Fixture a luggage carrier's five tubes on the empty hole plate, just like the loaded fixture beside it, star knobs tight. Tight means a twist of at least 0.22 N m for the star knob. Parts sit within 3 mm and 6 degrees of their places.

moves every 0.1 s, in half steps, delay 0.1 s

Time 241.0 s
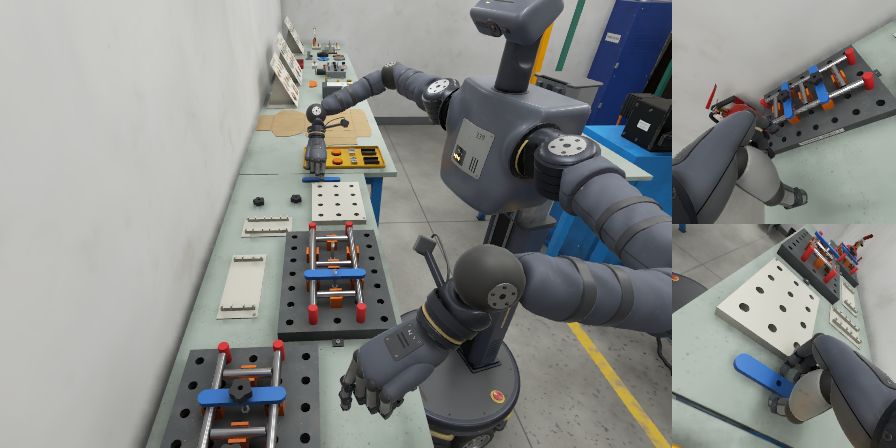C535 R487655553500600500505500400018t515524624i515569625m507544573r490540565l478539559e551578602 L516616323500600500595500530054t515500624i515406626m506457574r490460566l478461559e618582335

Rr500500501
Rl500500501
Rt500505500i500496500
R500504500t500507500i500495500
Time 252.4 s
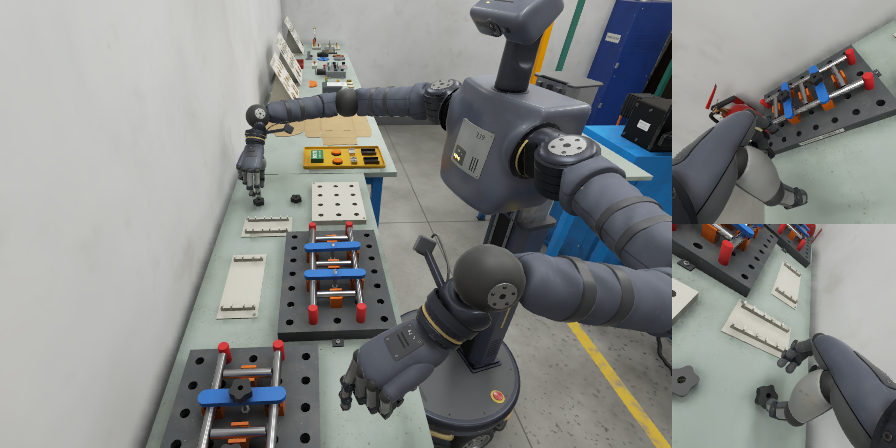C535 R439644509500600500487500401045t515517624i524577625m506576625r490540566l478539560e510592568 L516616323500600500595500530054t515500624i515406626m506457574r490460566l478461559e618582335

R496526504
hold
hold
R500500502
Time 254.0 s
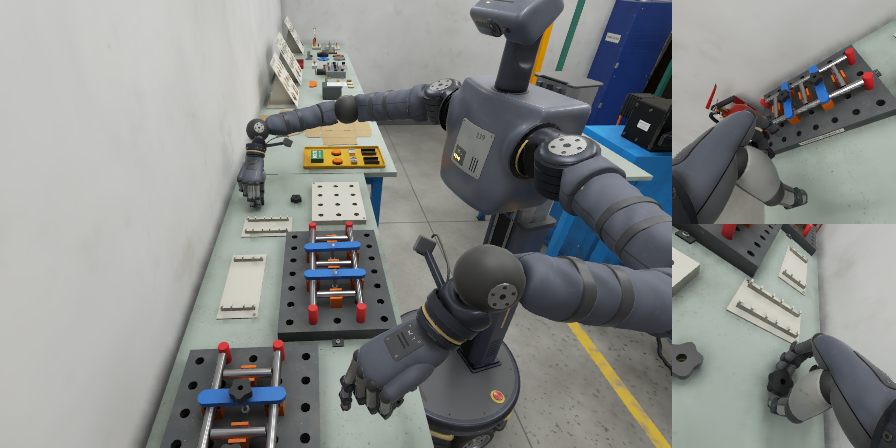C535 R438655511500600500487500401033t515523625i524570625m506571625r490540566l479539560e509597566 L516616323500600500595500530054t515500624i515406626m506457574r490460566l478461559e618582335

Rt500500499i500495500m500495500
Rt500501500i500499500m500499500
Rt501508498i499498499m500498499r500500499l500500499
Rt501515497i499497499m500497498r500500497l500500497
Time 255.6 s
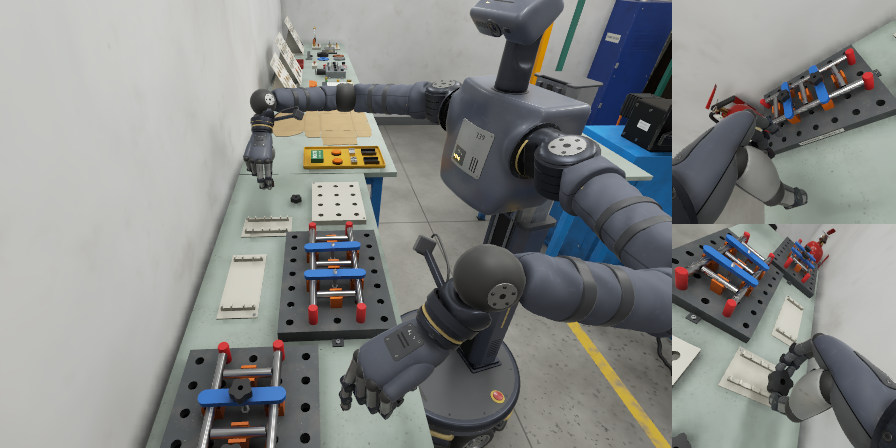C535 R453626486500600500498500400028t515525624i523568625m507568625r491540557l479540552e507587565 L516616323500600500595500530054t515500624i515406626m506457574r490460566l478461559e618582335

R557498406500488500500r499502499l500501499e483502465
R559500406500490500500e480502457
R557500406500490500500e480502453
R557500406498488500500e480500449
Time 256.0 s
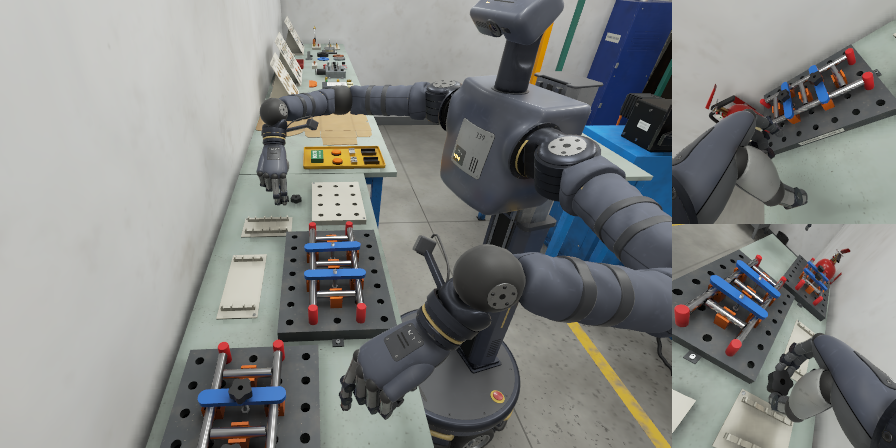C535 R466626466500600501506501400028t515525624i523568625m507568625r490542556l478541551e503587557 L516616323500600500595500530054t515500624i515406626m506457574r490460566l478461559e618582335

R557500406498488500500
R557500408500488500500
R557498406500488500500
R557498406500490500500
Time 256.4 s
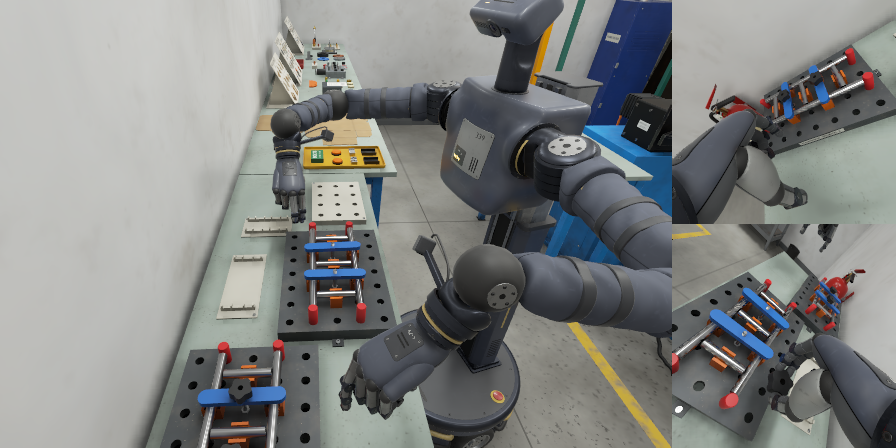C535 R478626445500600500515500401028t515525624i523568625m507568625r490542556l478541551e498587544 L516616323500600500595500530054t515500624i515406626m506457574r490460566l478461559e618582335

R557500406498490500500e489498424
R557500408498488500500e493494424
R557500410500488500500
R553506412500490500500
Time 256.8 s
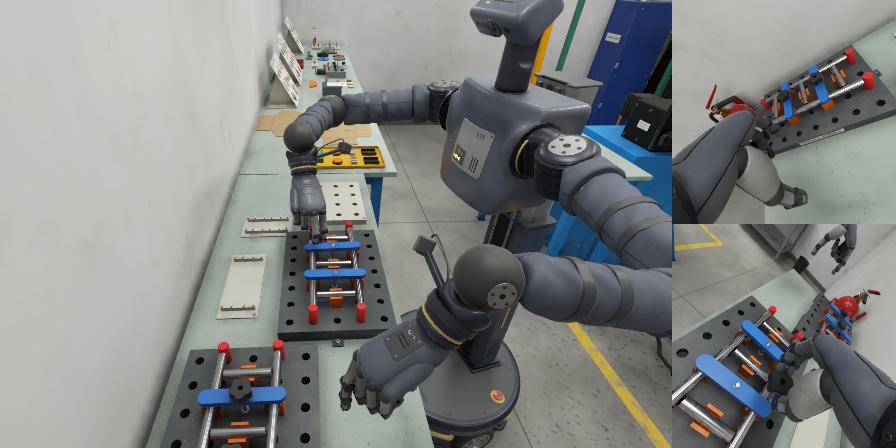C535 R491626425500600500524500403028t515525624i523568625m507568625r490542556l478541551e496587527 L516616323500600500595500530054t515500624i515406626m506457574r490460566l478461559e618582335

R549514420498492502500
R536526443
R519532469500498500500
R508522488
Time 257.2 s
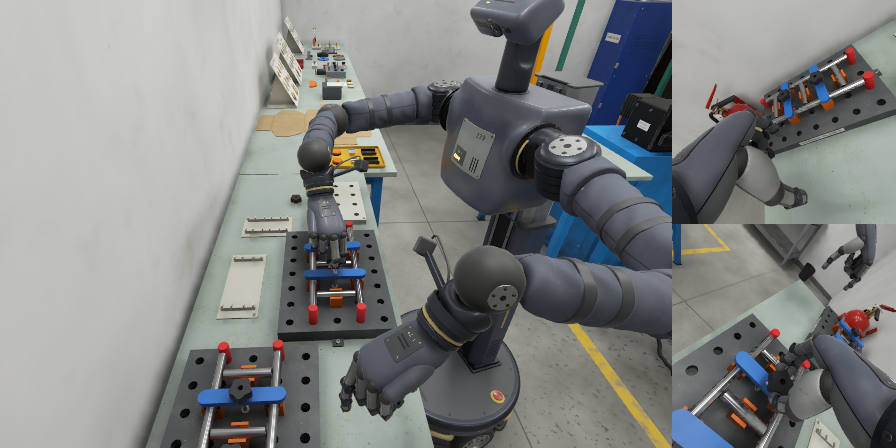C535 R500630410500600500528500404028t515525624i523568625m507568625r490542556l478541551e497588511 L516616323500600500595500530054t515500624i515406626m506457574r490460566l478461559e618582335

hold
R500500502
hold
hold
R498502502498500500500
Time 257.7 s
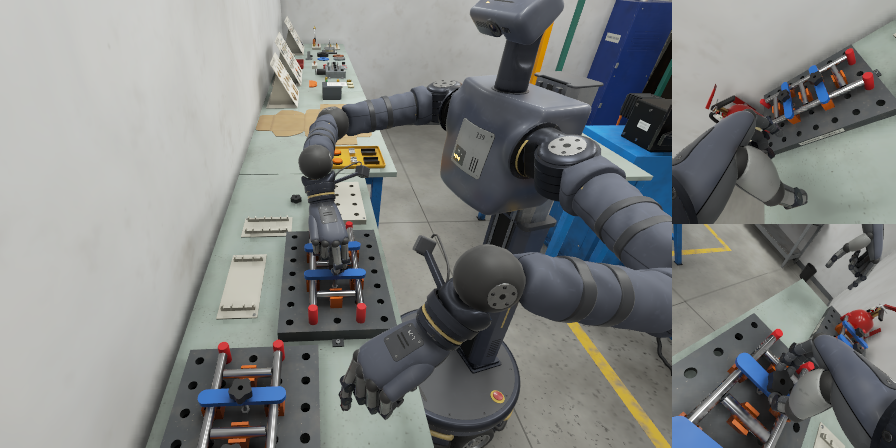C535 R501632409500600500529500404028t515525624i523568625m507568625r490542556l478541551e498590510 L516616323500600500595500530054t515500624i515406626m506457574r490460566l478461559e618582335

hold
R498504502
R500506502
R500510502
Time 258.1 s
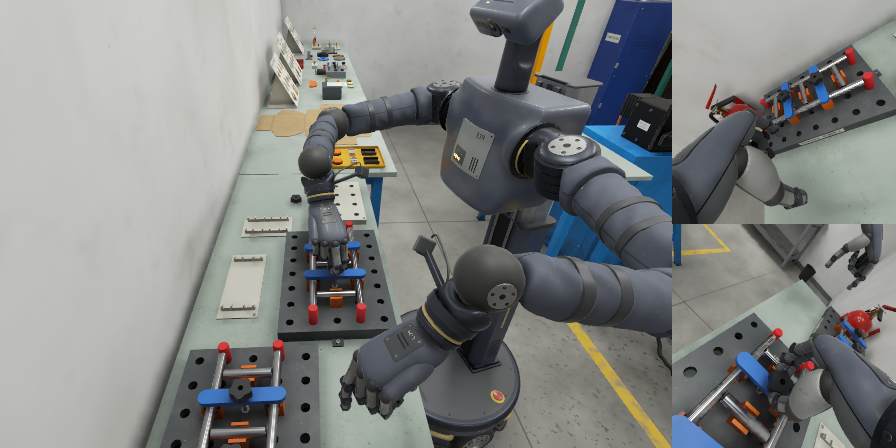C535 R500633409500600499529499404028t515525624i523568625m507568625r490542556l478541551e498591510 L516616323500600500595500530054t515500624i515406626m506457574r490460566l478461559e618582335

R500510500
R500506500
hold
hold
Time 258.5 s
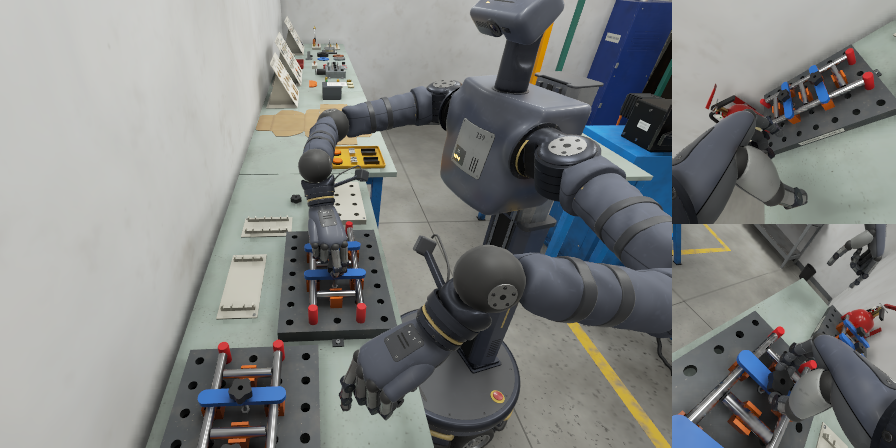C535 R500634409500600500529500404028t515526624i524568625m507568625r490542556l478541551e498592510 L516616323500600500595500530054t515500624i515406626m506457574r490460566l478461559e618582335

R500502502500536500500
R500502502500570500500e497502522
R500502502500584500500e502516510
R500502502500588500500
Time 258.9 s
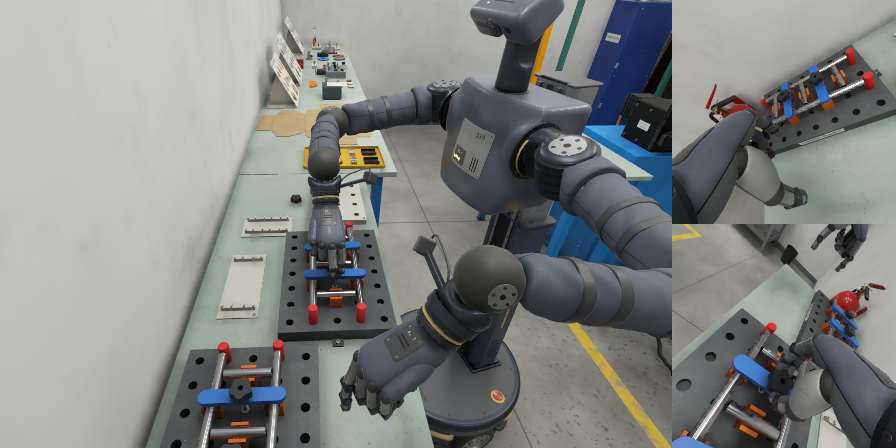C535 R501635409500600500504500400028t515526624i524568625m507568625r490542556l478541551e497591513 L516616323500600500595500530054t515500624i515406626m506457574r490460566l478461559e618582335

R500502500500592500500
R500502500500596500500
R500500500500584500500t501508498i500496499m499496499
R500500500500548502500t500501500i500499500m500499500
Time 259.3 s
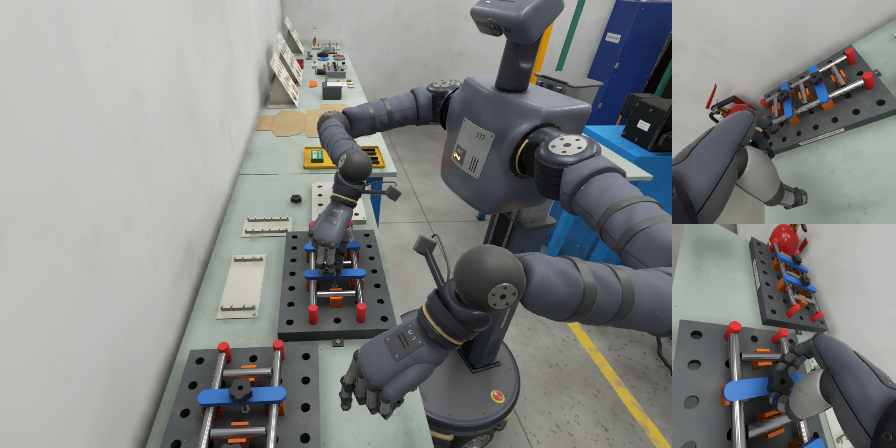C535 R501635409501600499440500420028t515526624i524568625m507568625r490542556l478541551e498593509 L516616323500600500595500530054t515500624i515406626m506457574r490460566l478461559e618582335

Rt500499500i500501500m500501500
Rt501498500i500503500m501503500
Rt501497500i500504500m500504500
Rt500494500i500506500m500507500r500499501l500499501
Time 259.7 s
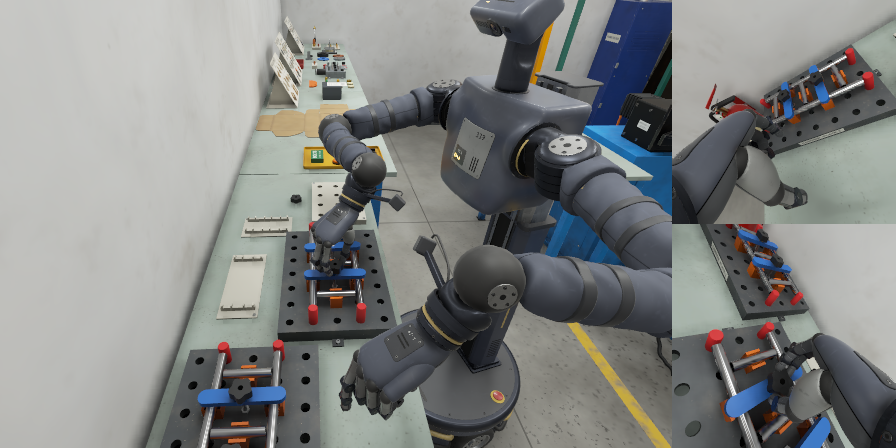C535 R501635409500600499424499435031t514524624i524570625m507569625r490542556l478541551e499594505 L516616323500600500595500530054t515500624i515406626m506457574r490460566l478461559e618582335

Rt500494500i500505500r500497503l501498503
Ri500504500r500499506l501498505
Rr500499505
hold
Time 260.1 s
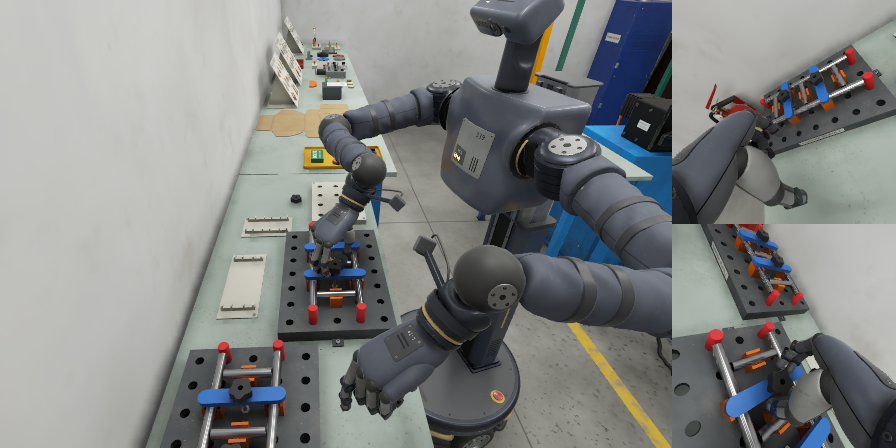C535 R501635409500600499424499435044t515518624i524576625m507576625r490540559l479539554e499594505 L516616323500600500595500530054t515500624i515406626m506457574r490460566l478461559e618582335

R496500498r500500502l500500502
R490500492r500500502
R491500480502500500500r500500502l500500502
R499500466r500500502
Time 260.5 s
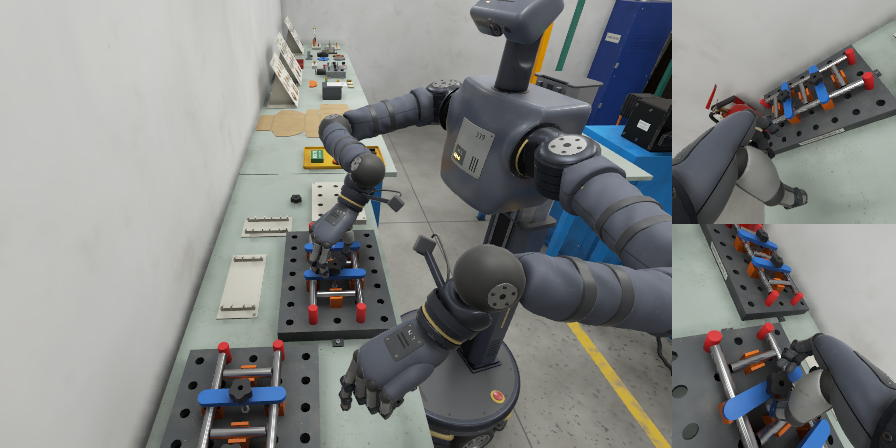C535 R499635408500600499424499435045t515517624i524577625m507576625r490540563l479539557e499594504 L516616323500600500595500530054t515500624i515406626m506457574r490460566l478461559e618582335

R500500458r500500502l500500502
R483500459t503506500
R463500471t503509500e505492480
R452500494t500510499e496488504
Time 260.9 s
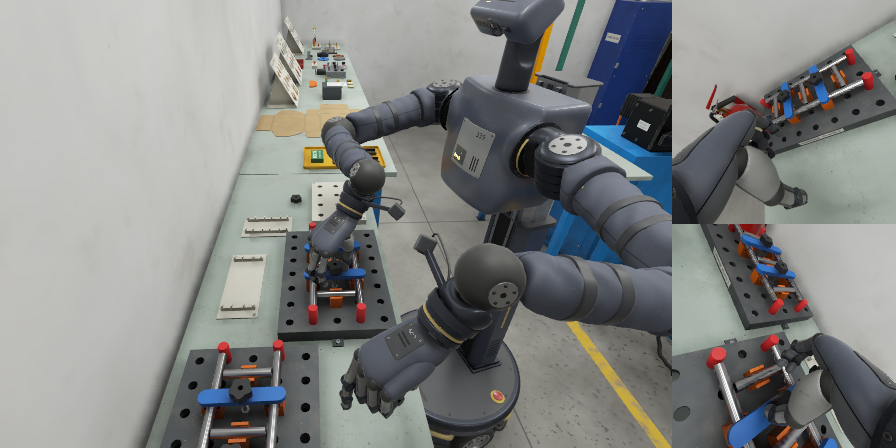C535 R499635401500600501425500434052t516510625i524577625m507576625r490540566l478539559e502593496 L516616323500600500595500530054t515500624i515406626m506457574r490460566l478461559e618582335

R453500518t497510499
R466502541t494506499
R488502550t492500500
R514504549t492494501
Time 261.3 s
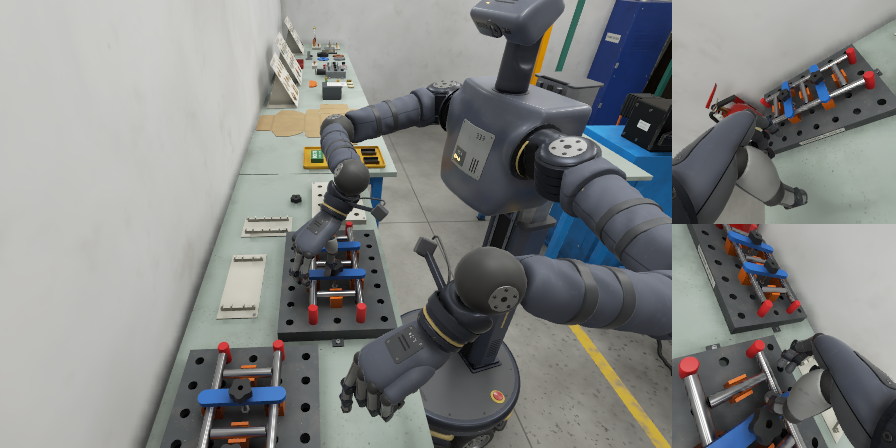C535 R491634402500600500424500435036t520526623i524577625m507576625r490540566l478539560e500592499 L516616322500600500595500530054t515500624i515406626m506457574r490460566l478461559e618582335

R535504533t495490501
R548504508t498488501
R547502484t501489501
R533502463500500498500t505492501
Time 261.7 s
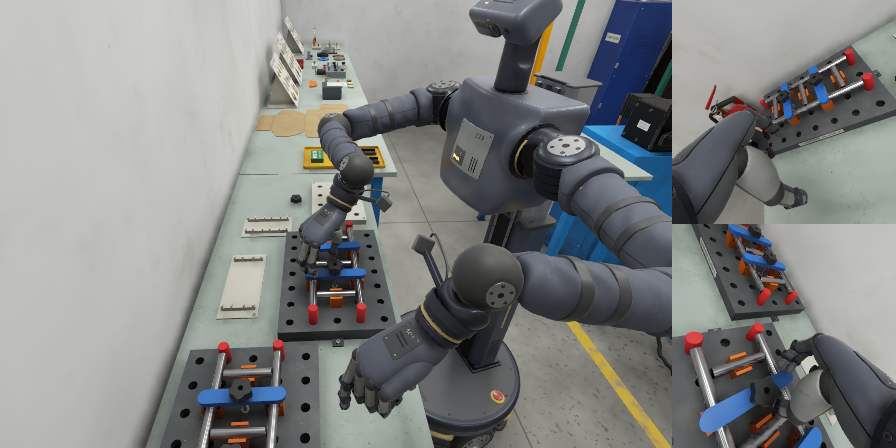C535 R495635409499600500424499435041t508521623i524577625m507576625r490540566l478539560e499593504 L516616323500600500595500530054t515500624i515406626m506457574r490460566l478461559e618582335

R512500454t508497501 L502500498500498500500
R488500458t509503501
R465500471t507507501
R452500494t504510500e498490502
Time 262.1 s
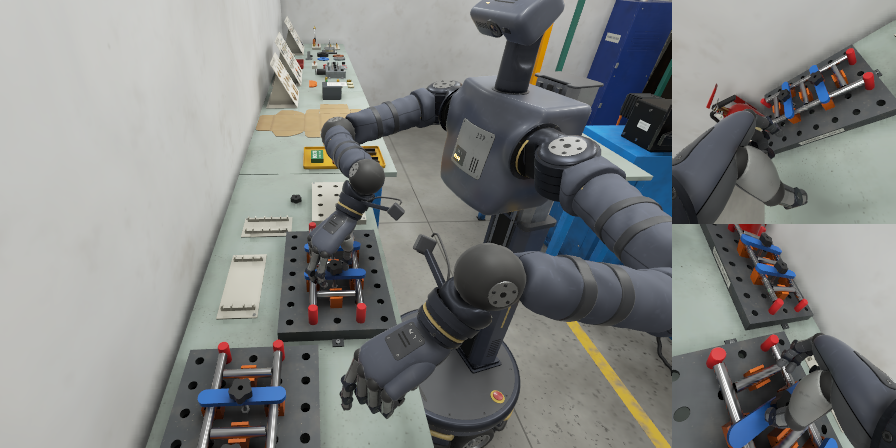C535 R499635401500600500424501435056t514506624i524577625m507576625r490540566l478539560e502593497 L517616323500600500595500531054t515500624i515406626m506457574r490460566l478461559e618582335

R453502518t500512500
R466502541t495510500
R486504552t493504500 L498500504
R512506550t490496500
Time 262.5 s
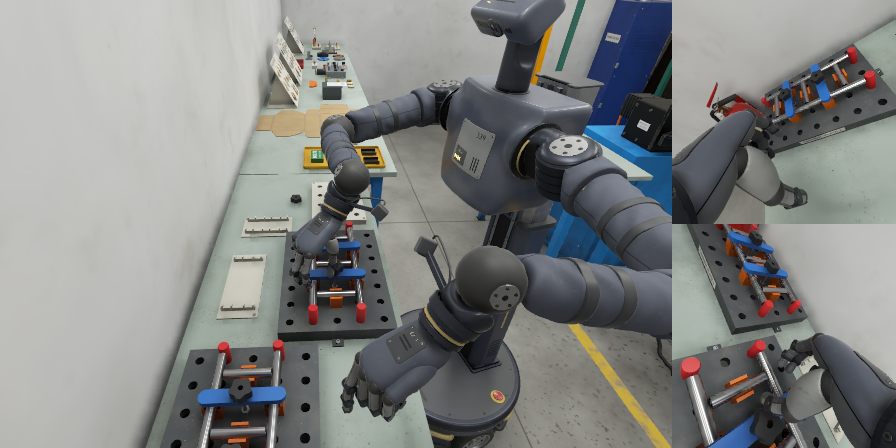C535 R491634401500600500424500435038t525524624i524577625m507576625r490540566l478539560e500592499 L517616322500600500595500531054t515500624i515406626m506457574r490460566l478461559e619582335

R535506535t490489501
R550506510t493485501
R549504484t498485501
R535502463t503489501
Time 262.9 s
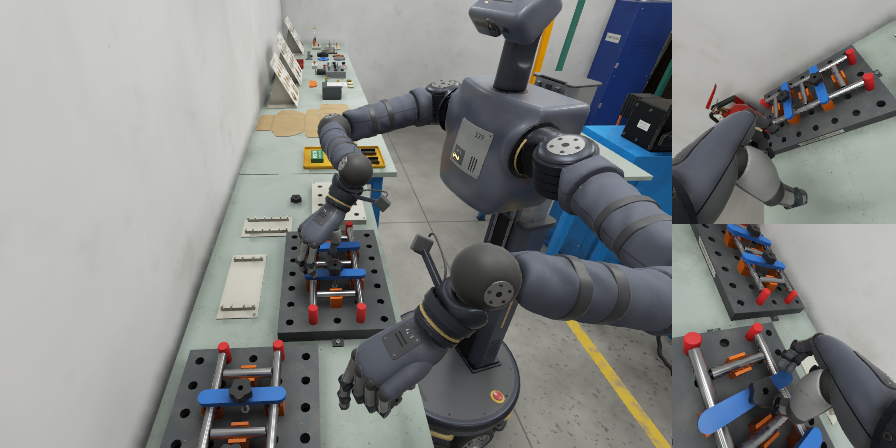C535 R495635409500600500424500435040t509523623i524577625m507576625r490540566l478539560e499593505 L516616323500600500595500531054t515500624i515406626m506457574r490460566l478461559e618582335

R514502452t508495501e512492456 L502500496
R488500456t509502501
R467500471t508507501
R454500496t504511500 L496500502
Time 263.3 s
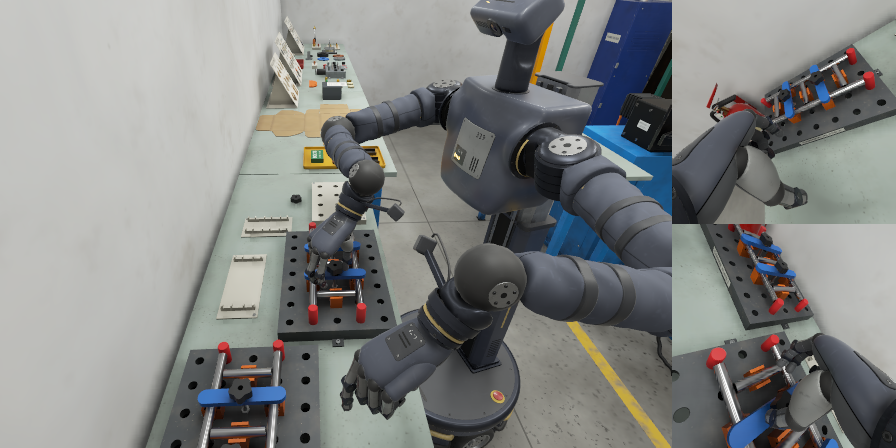C535 R498635400500600500424501435057t513505624i524577625m507576625r490540566l478539560e502592496 L517616323500600500595500531054t515500624i515406626m506457574r490460566l478461559e618582335

R453500518t500512500
R464502541t495511500
R484504551t493505500
R512506550t490497501 L500498504
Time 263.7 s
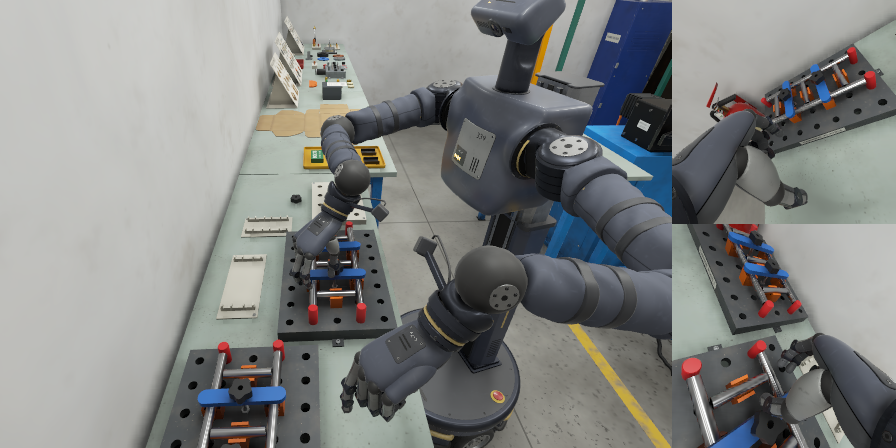C535 R491635401500600500424500435039t526523624i524577625m507576625r490540566l478539560e501592499 L516616322500600500595500531054t515500624i515406626m506457574r490460566l478461559e618582335

R535506537t489490501
R550506512t492484502
R551504486t497484501e505498480
R535502463t502488501
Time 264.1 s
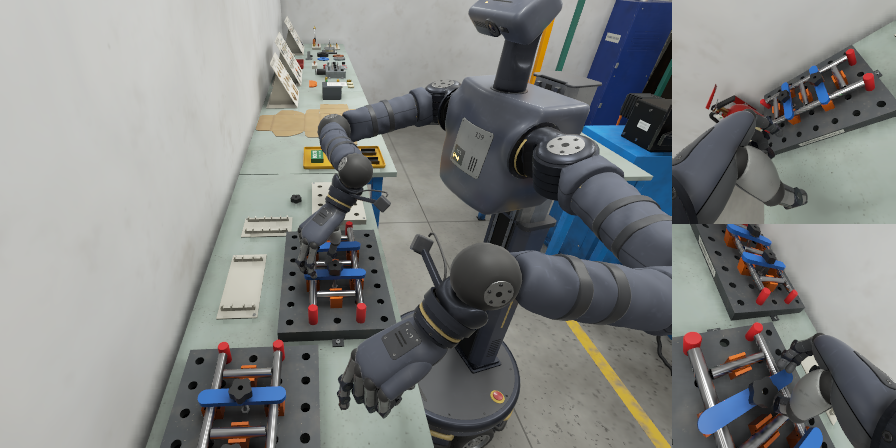C535 R495635409500600500424500435039t509523623i524577625m507576625r490540566l478539560e499594505 L516616323500600500595500531054t515500624i515406626m506457574r490460566l478461559e618582335

R514500452t507494501 L502502496
R488500456t509500501
R467500471t509507500
R452500494t505511500 L496500502
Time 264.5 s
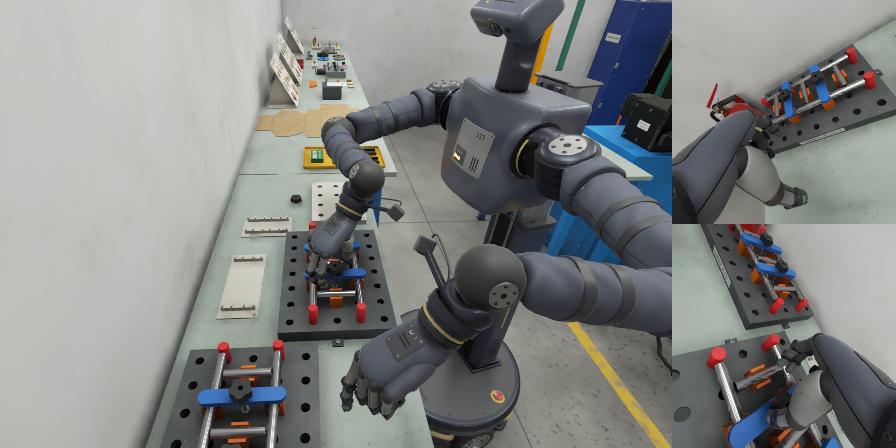C535 R499635401501600500424501435058t512504624i524577625m507576625r490540566l478539560e502593496 L517616323500600500595500531054t515500624i515406626m506457574r490460566l478461559e618582335

R451500518t500513500
R462502541t495512500
R484504551t490506500
R512506550t490497500e488504544
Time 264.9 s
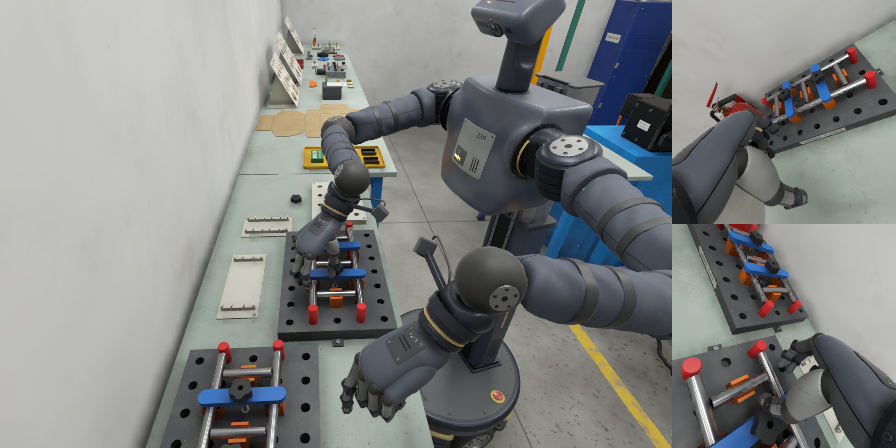C535 R491635401500600500424500435039t526523624i524577625m507576625r490540566l478539560e501593499 L516616322500600500595500531054t515500624i515406626m506457574r490460566l478461559e618582335

R535506537t490491501e493502528
R550504512t494486501e500504502
R549504484t497486501e505500480
R535502463t503489501e509498464
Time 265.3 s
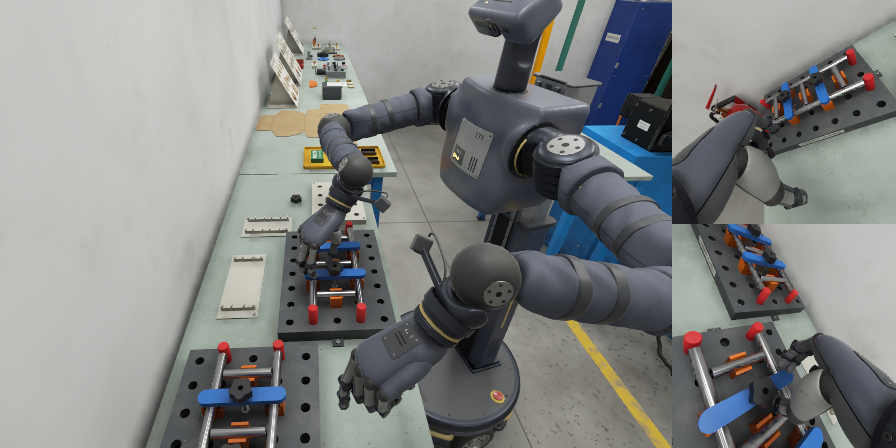C535 R495635409500600500424500435039t509523623i524577625m507576625r490540566l478539560e499593505 L516616323500600500595500531054t515500624i515406626m506457574r490460566l478461559e618582335

R514500452t507495501 L502500496
R488500456t510501501 L502500498
R467500471t509508501
R452500492t507513501 L498502500
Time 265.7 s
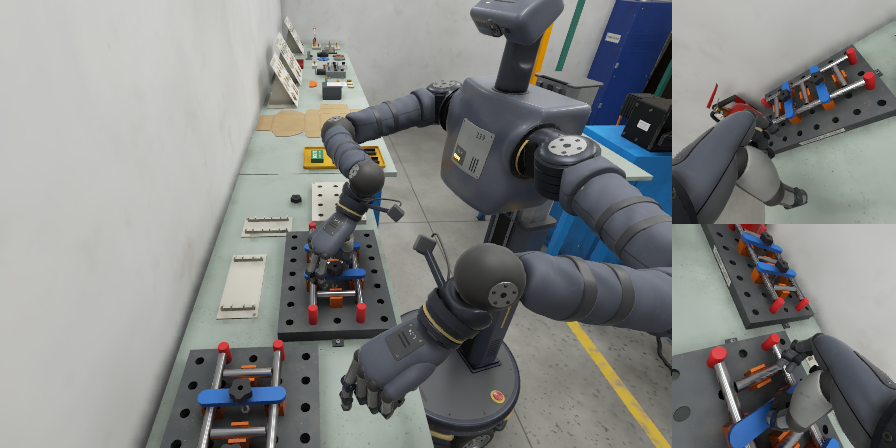C535 R499636401501600500424501435059t511503624i524577625m507576625r490540566l478539560e502593497 L517616323500600500595500531054t515500624i515406626m506457574r490460566l478461559e618582335

R450500506t501517500 L496502502
R458502504t496516500
R478502495t493516500
R523502485t492509499
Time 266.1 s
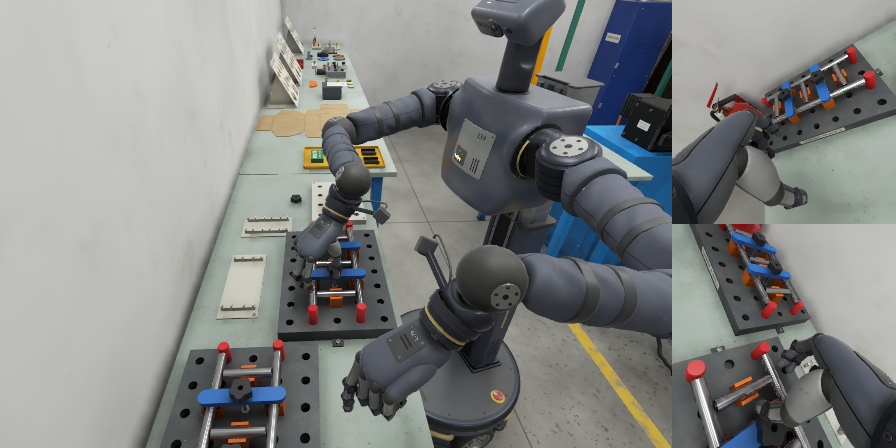C535 R491635399500600500424500435047t523515625i524577625m507576625r490540566l478539560e502593496 L517616322500600500595500531054t515500624i515406626m506457574r490460566l478461559e618582335

R554500490t496499500
R564500514t497495500
R549500542e489500532
R518500563
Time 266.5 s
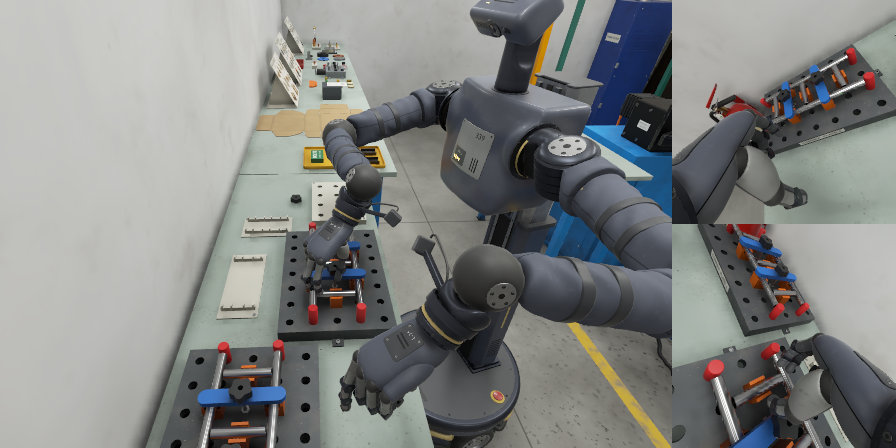C535 R499636398500600500424500435042t515520624i524577625m507576625r490540566l478539560e502594495 L516616323500600500595500531054t515500624i515406626m506457574r490460566l478461559e618582335

R494498560t500498500
R493500534
R498500508
hold
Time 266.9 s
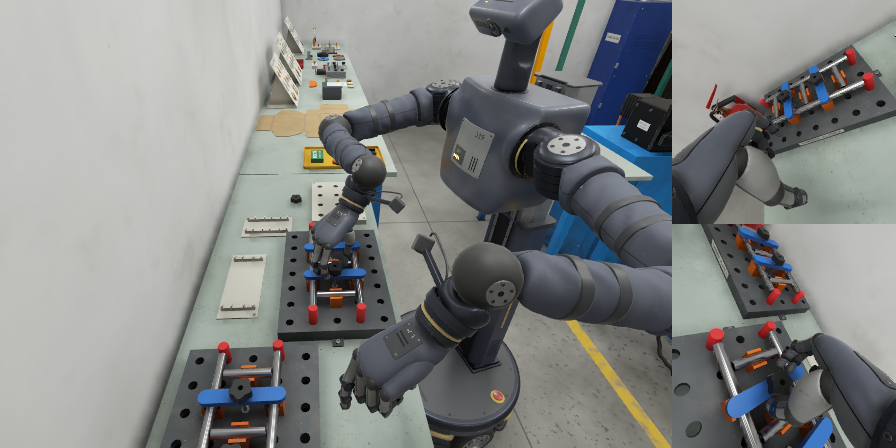C535 R501636409500600500424500435045t515517624i524577625m507576625r490540566l478539560e499594504 L516616323500600500595500531054t515500624i515406626m506457574r490460566l478461559e618582335

L500500498
R500500502500486500500
R500500502500454500500
R500500502500428500500
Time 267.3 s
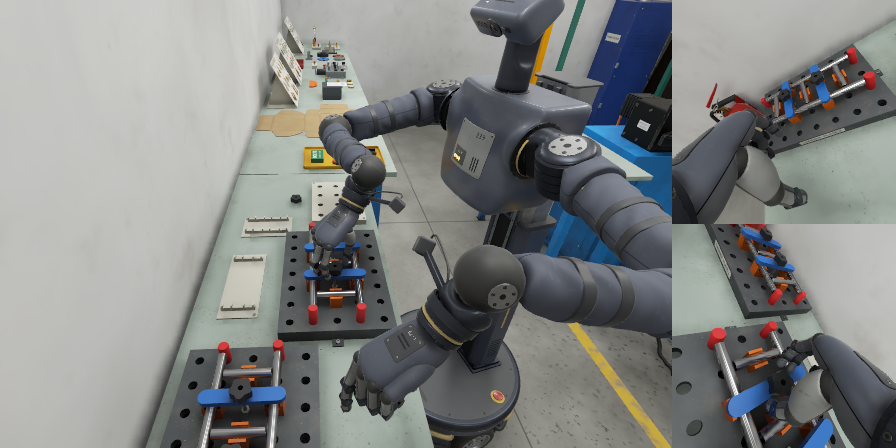C535 R501636409500600500427500432045t515517624i524577625m507576625r490540566l478539560e499594505 L516616323500600500595500531054t515500624i515406626m506457574r490460566l478461559e618582335

R498500502500416500500
R498500500500414500500
R498498500498416500500
R500498500498416498500
